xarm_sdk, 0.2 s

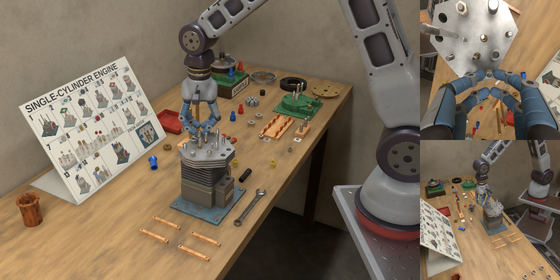R 727 -255 188, 0 0 -100, 99 -12 0, 13, tips 19 -15 144, 18 14 144, -18 7 144, -18 -8 144. Base. Camera 752 756 761, -4 -85 -52, -100 5 0
arm.set_servo_cartesian([726.9, -255.3, 187.9, 179.8, 0.2, 83.1])
arm.set_gripper_position(85)
arm.move_thumb(18.7, -15.1, 143.9)
arm.move_index(18.4, 13.6, 143.9)
arm.move_middle(-18.4, 7.2, 143.8)
arm.move_ring(-18.4, -8.1, 143.5)
base.move(0.0, 0.0, 0.0)

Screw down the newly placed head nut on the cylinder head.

arm.set_servo_cartesian([735.9, -254.4, 186.9, 179.4, 0.0, 113.6])
arm.set_gripper_position(80)
arm.move_thumb(18.6, -14.7, 143.9)
arm.move_index(18.4, 13.2, 143.6)
arm.move_middle(-18.4, 7.2, 143.7)
arm.move_ring(-18.4, -8.3, 143.5)
